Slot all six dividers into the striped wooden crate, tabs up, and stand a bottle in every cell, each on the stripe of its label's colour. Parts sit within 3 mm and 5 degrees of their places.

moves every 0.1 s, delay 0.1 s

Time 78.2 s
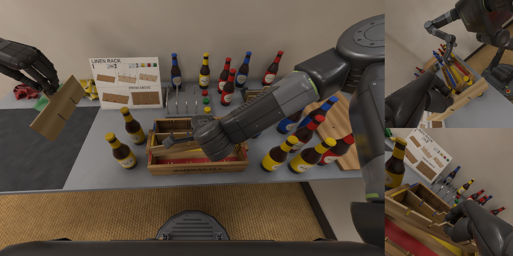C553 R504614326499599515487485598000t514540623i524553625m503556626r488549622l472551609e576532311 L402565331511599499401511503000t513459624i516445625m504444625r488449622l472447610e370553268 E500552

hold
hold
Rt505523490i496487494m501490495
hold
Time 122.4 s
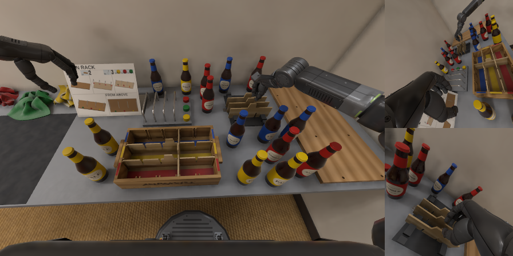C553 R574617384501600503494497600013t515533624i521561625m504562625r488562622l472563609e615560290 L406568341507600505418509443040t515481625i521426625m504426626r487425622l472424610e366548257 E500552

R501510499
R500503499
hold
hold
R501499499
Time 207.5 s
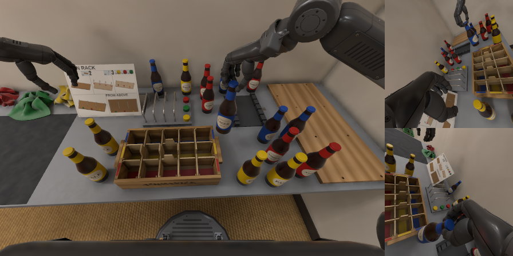C553 R529570342502600500426501567019t515531624i522564625m504565625r488560622l472562609e614546291 L406568342507600505418509443040t515481625i521426625m504426626r487425622l472424610e366548257 E500552

R454495495501496501500t502518494i499488496m500493497r500499500l500499500
R454496495501496501500
R454496496500496500500
R454497496500497500500
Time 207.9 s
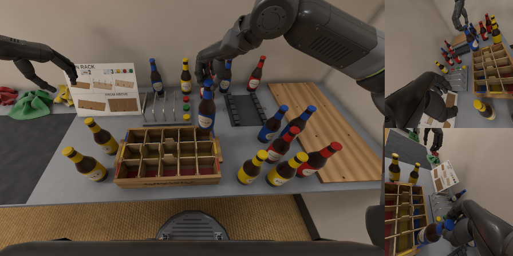C553 R510568341501600500422500563018t515531624i522564625m504565625r488559622l472561609e602542301 L406567341507600505418509443040t515481625i521426625m504426626r487425622l472424610e366548257 E500552

R454497497500497500500e463492519
R454497497501497501500
R454497497501497501500
R455497496501497501500
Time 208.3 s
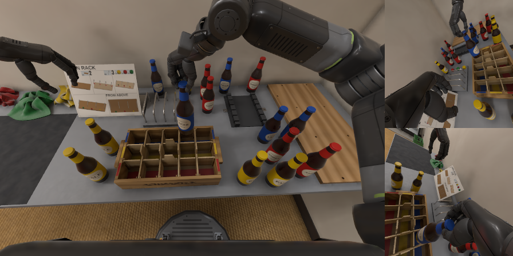C553 R491569340501600500420501559018t515531624i522564625m504565625r488559622l472561609e587541309 L406568341507600505418509443040t515481625i521426625m504426626r487425622l472424610e366548257 E500552

R455497496500497501500
R454497496500497501500e457494509
R455498496501497500500 Le500501501
R455498496501497500500e456494504
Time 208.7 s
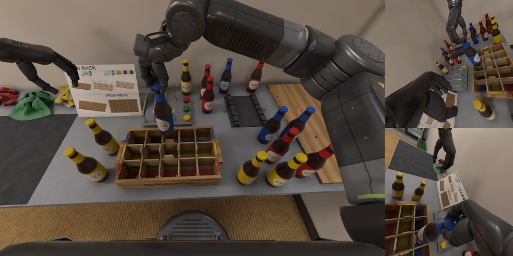C553 R475569340501600500417500556018t515531624i522564625m504565625r488559622l472561609e571540314 L406569342507600505418509443040t515481625i521426625m504426626r487425622l472424610e366548257 E500552

R455500496501497501500t502517495i498489497
R454496497501497501500
R454497497501497501500e455490496
R458500497500497501500e459483493
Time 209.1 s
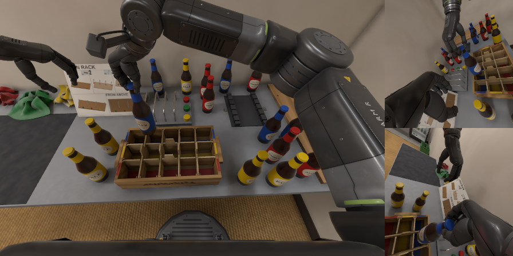C553 R455569338501600501415500552018t516531624i521564626m503565625r488559622l472561609e554538315 L406568341507600505418509443040t515481625i521426625m504426626r487425622l472424610e366548257 E500552

R467504497501498501500t501515496i500489497m501494498e469485493
R479508497t501513496i500490497e479492495
R491510498501499501500t500513496
R499512499t500512496i499492497m501495498
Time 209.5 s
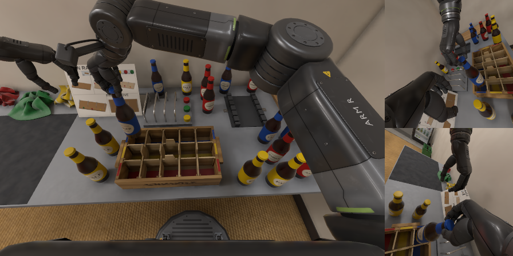C553 R443572338500600501413499550019t516531624i521564626m504565625r488559622l472561609e542533313 L407568342507600505418509443040t515481625i521426625m504426626r487425622l472424610e367548257 E500552

R502510499t500511497e498504501
R502510499500500500500t500510497i499492498
R501510498t501512497
R501510498t501513496i499491498
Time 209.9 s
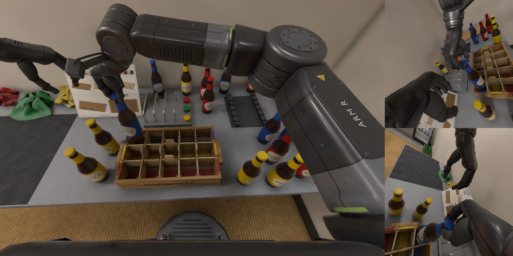C553 R442578338500600501413499550019t515531624i521564625m504565625r488559622l472561609e542536313 L407569342507600505418509443040t515481625i521426625m504426626r487425622l472424610e367548257 E500552

R501507498
R502502499t501512496i499492497
R502499499
Rt501511497i500493498
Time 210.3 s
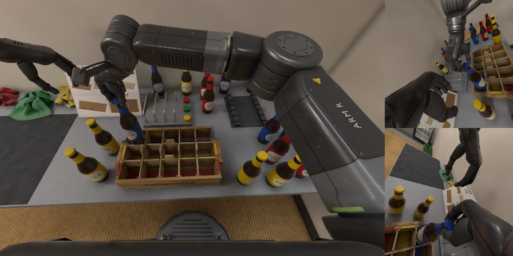C553 R442582338500600501413499550019t515530624i521564626m504565625r488559622l472561609e542538314 L407569342507600505418509443040t515481625i521426625m504426626r487425622l472424610e367548257 E500552

Rt501513496i500492498
Rt501516495i500490497m500494498
Ri499490497
hold
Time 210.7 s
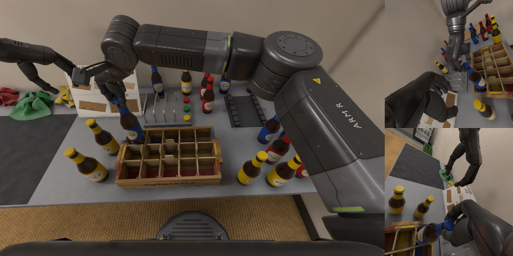C553 R442582338500600501413499550019t515531624i521564626m504565625r488559622l472561609e542538314 L407569342507600505418509443040t515481625i521426625m504426626r487425622l472424610e367548257 E500552

Rt501515496
R502497498
hold
Rt501514496i499491497
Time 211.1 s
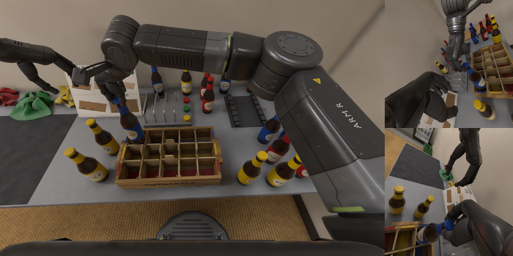C553 R442582338500600501413499550019t515531624i521564626m504565625r488559622l472561609e542538314 L407569342507600505418509443040t515481625i521426625m504426626r487425622l472424610e367548257 E500552

Rt501512497i499492498m501495498
hold
Rt501511497i500493498
Rt501510497
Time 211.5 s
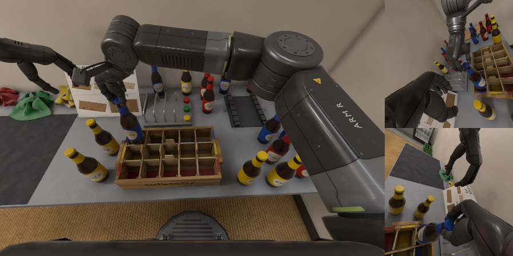C553 R442582338500600501413499550019t515530624i521564626m504565625r488559622l472561609e542538314 L407569342507600505418509443040t515481625i521426625m504426626r487425622l472424610e367548257 E500552

Rm500496498
Rt501509497i499494498
Rt501510497
Rt501511497i499493498m500495498
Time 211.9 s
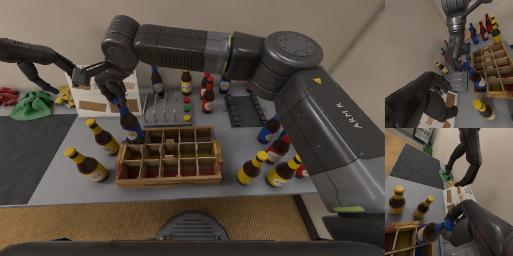C553 R442582338500600501413499550019t515530624i521564626m504565625r488559622l472561609e542538314 L407569342507600505418509443040t515481625i521426625m504426626r487425622l472424610e367548257 E500552

R501497499t501514496i499492497
R501498500501500500500t501516495i499491497m501494498
R500499500
R500499499502500501500i500490497
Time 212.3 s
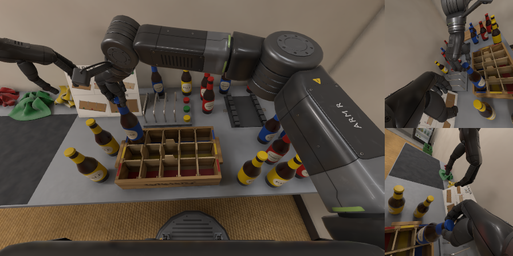C553 R442582338500600502413499550019t515531624i521564625m504565625r488559622l472561609e542538314 L407569342507600505418509443040t515481625i521426625m504426626r487425622l472424610e367548257 E500552

Rt501516495
hold
hold
hold
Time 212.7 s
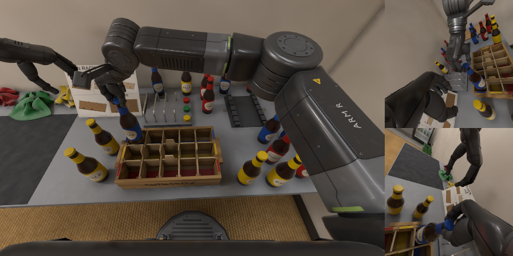C553 R442582338499600503413498550019t515531624i521564625m505565625r488559622l472561609e542538314 L407569342507600505418509443040t515481625i521426625m504426626r487425622l472424610e367548257 E500552

hold
hold
hold
hold
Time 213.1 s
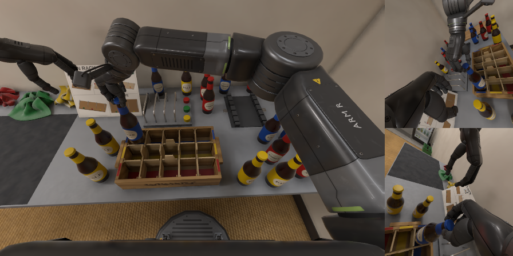C553 R442582338499600503413498550019t515531624i522564625m505565625r488559622l472561609e542538314 L407569342507600505418509443040t515481625i521426625m504426626r487425622l472424610e367548257 E500552

hold
hold
hold
hold
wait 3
